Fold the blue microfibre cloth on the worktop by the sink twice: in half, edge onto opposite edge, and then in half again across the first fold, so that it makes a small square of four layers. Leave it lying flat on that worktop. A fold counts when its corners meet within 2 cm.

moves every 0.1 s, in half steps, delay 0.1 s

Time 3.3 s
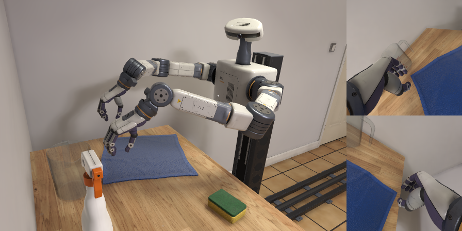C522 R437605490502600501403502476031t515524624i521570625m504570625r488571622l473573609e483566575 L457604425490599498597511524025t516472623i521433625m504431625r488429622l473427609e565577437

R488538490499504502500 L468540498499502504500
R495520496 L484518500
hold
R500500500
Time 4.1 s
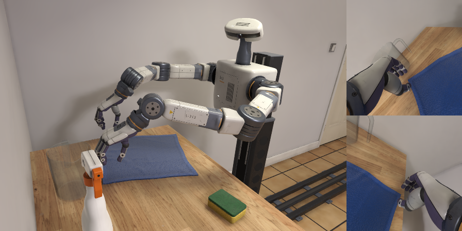C522 R435610488502600500403502478032t515524624i521571626m504571626r488571622l473573609e484569573 L453609424488599497597513523032t515476624i521430626m504430626r488429622l473427609e562580439

R486532499 L477534497
R483550496 L469548493
R484560497 L471558495
R491560498500498500500 L483560496
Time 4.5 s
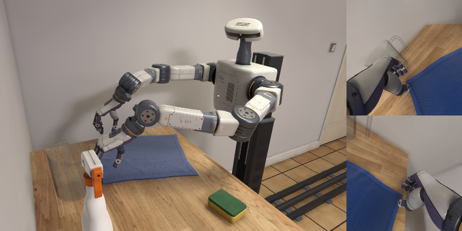C522 R432618488502600500403502478032t515524624i521571626m504571626r488571622l473573609e484573572 L448617423488599498597512523032t515476624i521430626m504429626r488429622l473427609e557583443

R496550499 L494550498
R500536500 L498536499
R500526500 L500526500
R500518500 L499520502
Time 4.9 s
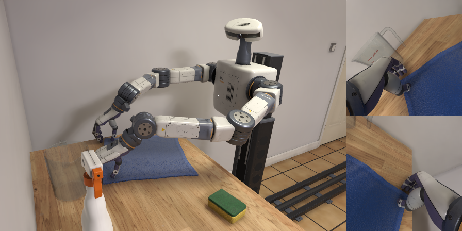C522 R432626488502600500403502477032t515524624i521571626m504571626r488571622l473573609e484576572 L447625423488599497597513523032t515476624i521430626m504429626r488429622l473427609e557587444

R500520500 L500522500
Rt500498501
Ri500499500
Rm500499500 Lt502503501
Rt499497501
Rt499496501i500498499m500499499 L497520497500500497500
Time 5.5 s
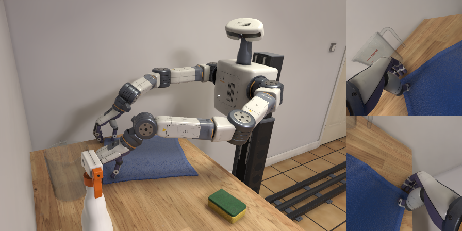C522 R432626488501600500403501477031t515525624i521571626m504570626r488571622l473573609e484577572 L447625423487599497597513523030t514475624i521430626m504429626r488429622l473427609e557587444

R497516497 L497518497502500491500t502504502
R496514499t499495501 L500516497504500485500
R496510499i500501500m500501500 L501514498505500481500t502506502
R497508500t500502501i500497501m500496501r500495500l500495500 L506512499505500481500t501498501i500506500m500506500r500505500l500505500
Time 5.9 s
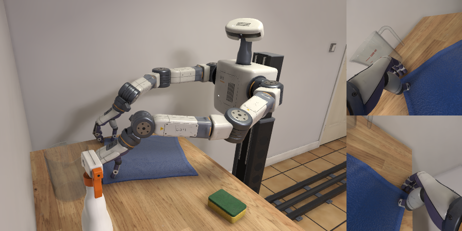C522 R432626488502600500403502477030t515524624i521569625m504570625r488571622l473573609e484577572 L448625423495600499597505523028t515473624i521430626m504429626r488429622l473427609e553585447

R500508500t500504500 L507510501503500487500t501496500
R504508501t500505500i500496500r500495500l500495500 L507508501t500496500i500507500m500506500r500505500l500505500
R504508501t500506500i500494500m500494500r500495500l500495500 L507508501t500496500i500507500m500506500r500505500l500505500
R504508501t500505500i500494500m500494500r500495500l500495500 L506508499i500507499m500506499r500505500l500505500
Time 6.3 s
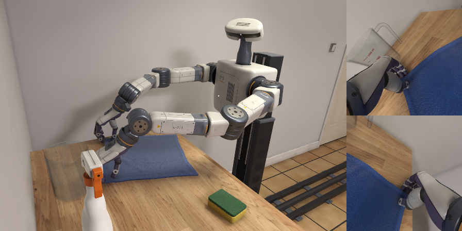C522 R433626488502600500403502477022t515529625i521565626m504565626r488565622l472567609e484576573 L449625424500600500597500523015t514467624i521437626m504437626r488435622l472433609e552584448

R504508501t500505500i500495500m500494500r500495500l500495500 L506508499t501497500i500507499m500506499r500505500l500505500
R504508501t500506500i500494500m500494500r500494500l500494500 L506508499t501497501i500506500m500506500r500505500l500506500
R504508501t500505500i500494500m500494500r500495500l500495500 L508508499i500505500r500505500l500505500
R503508503t500505500i500494500m500494500r500494500l500494500 L508508499t500497500i500506500m500505500r500505500l500506500
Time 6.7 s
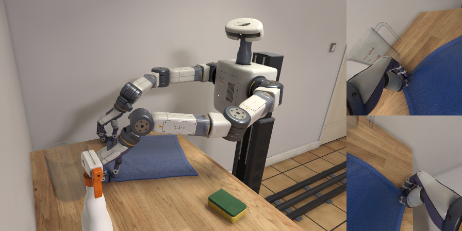C522 R434625488502600500403502477008t515534625i521558626m504557626r488558622l472560609e484576573 L451625424500600500597500523003t515462624i521444626m504443626r488442622l472440609e554584446

R503508503t500506500i500493500m500494500r500494500l500494500 L508508499t500496500i500507499m500506499r500505500l500506500
R503508503t500506499i500493499m500494499r500494500l500494500 L506508499t500496500i500507499m500506499r500505500l500506500
R506510502t500507499i500492498m500493499r500494500l500494500 L506508499t500495500i500507498m500507499r500506500l500506500
R506510502t500505499i500495499m500497499r500495500l500494500 L507510501t500499499i500503499m500507499r500506500l501506500e508494491
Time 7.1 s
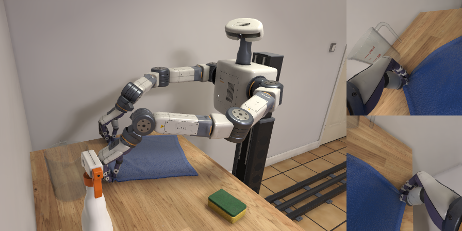C522 R435625489502600500403501477001t515537625i522554627m504553627r487551622l472553610e483576575 L452625424500600500597500523000t515461625i522447626m504447627r488448622l472447610e555585445

Rt501511497i499492498m500496498 L506510499t500495498i499506498m500503498r500505500e508498493
Rt502518494i498488496m501494497 Lt501487496i499509497m501504497e505500497
Rt502522492i498486495m501493496 Lt502480493i498512495m501505496
Lt502478492i498513495m501506497
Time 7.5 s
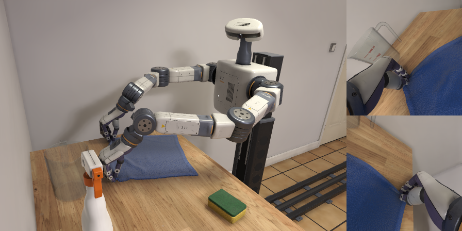C522 R436625489501600500403501477000t515537625i521553626m504552626r487547622l472549610e483576575 L452625425500600500597500523000t515461625i521448626m504448626r488453622l473451610e556584444

hold
hold
R500496500 L501496496500500497500
R504478501 L505480497
R517454504499500504500 L517458501499500502500
